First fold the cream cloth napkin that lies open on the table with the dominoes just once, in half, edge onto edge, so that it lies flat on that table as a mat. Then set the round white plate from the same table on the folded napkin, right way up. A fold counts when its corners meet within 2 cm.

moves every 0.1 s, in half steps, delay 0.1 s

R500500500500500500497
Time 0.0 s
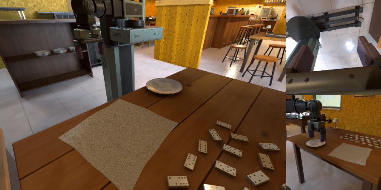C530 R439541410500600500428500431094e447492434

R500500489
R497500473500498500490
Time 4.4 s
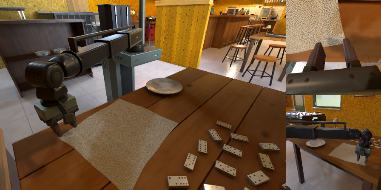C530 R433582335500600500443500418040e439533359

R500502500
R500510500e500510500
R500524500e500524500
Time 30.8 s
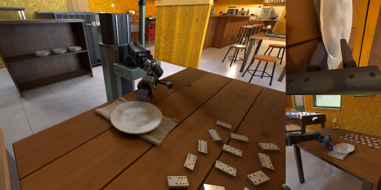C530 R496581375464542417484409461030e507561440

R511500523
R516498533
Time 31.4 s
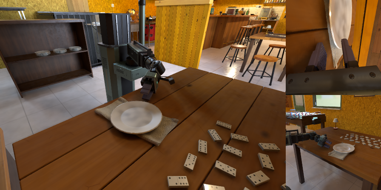C530 R500580385464539415485408464036e510561450

R503498503
hold
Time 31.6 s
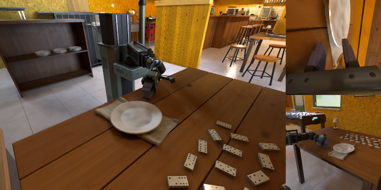C530 R501579386464538415485407465036e510561452

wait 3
R500494500
R500482500e500482500
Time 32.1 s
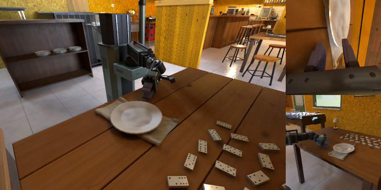C530 R501579386464538415486407465036e511561452

R500466500e500468500
R500454500e499458502
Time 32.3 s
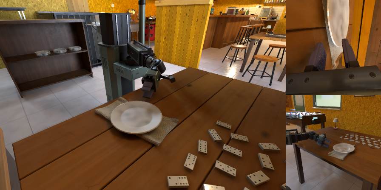C530 R501577386464538415486407465036e511559452

R500446500e501456503
R500446500e501456503
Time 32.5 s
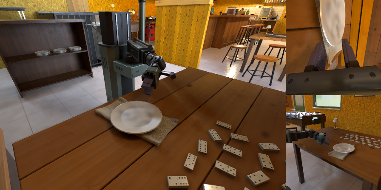C530 R501572386464538415486407465036e511554452

R500450500e499458502
R500460500e498458499
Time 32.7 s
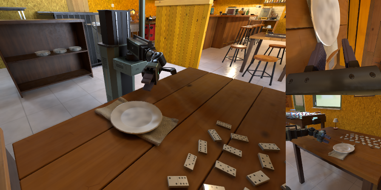C530 R501567386463536414486407466036e511549452

R500478500e498472499
hold
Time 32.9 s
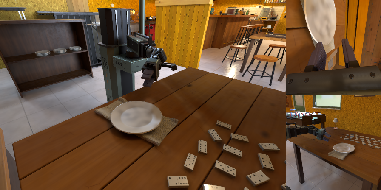C530 R501562386464537415486407466036e511544452

hold
hold
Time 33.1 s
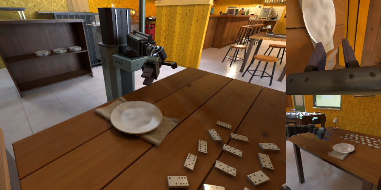C530 R501562386464538415485407465036e511543451

hold
hold
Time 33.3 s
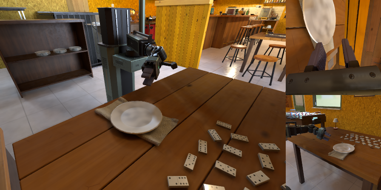C530 R501562386464538415485407465036e511543452

hold
hold
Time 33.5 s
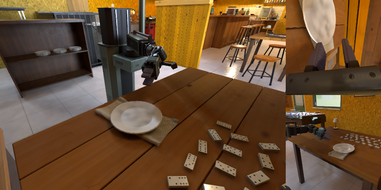C530 R501562386464538415485407465036e511543452

hold
hold
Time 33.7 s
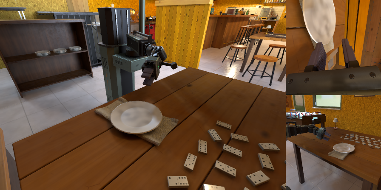C530 R501562386464538415486407465036e511543452

hold
hold
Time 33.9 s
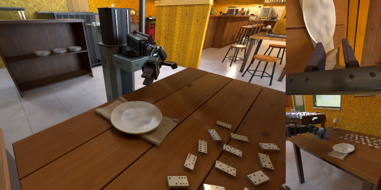C530 R501562386464538415486407465036e511543452

done
